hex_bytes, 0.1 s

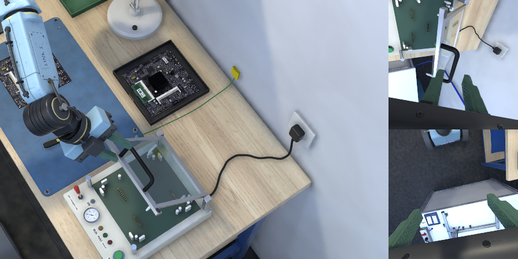R -524 1020 161, 0 100 0, 82 0 57, 110. L -84 1225 537, 61 79 1, 69 -54 47, 32. Camera 1577, 6 90 43, 100 -6 0

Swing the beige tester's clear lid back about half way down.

8008008008008008000007FF7FD760800800800B6A
